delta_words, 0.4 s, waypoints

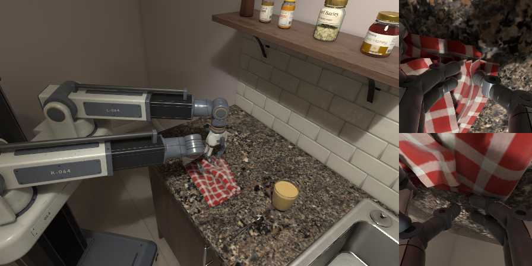R -19 718 756, -4 79 61, -85 30 -44, 11, tips 0 -15 146, 12 13 146, -12 13 146. L 80 721 759, -2 100 -2, 84 3 54, 16, tips 0 18 145, 12 -14 146, -12 -17 147. Camera 744, 1 61 79, 100 -2 0

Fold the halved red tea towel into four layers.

R right 3 down 3 near 2 tipleft 1 open 3t500498500i500500500m500500500 L left 1 up 2 away 1 tipaway 0 close 8t500496500i500503501m500506500
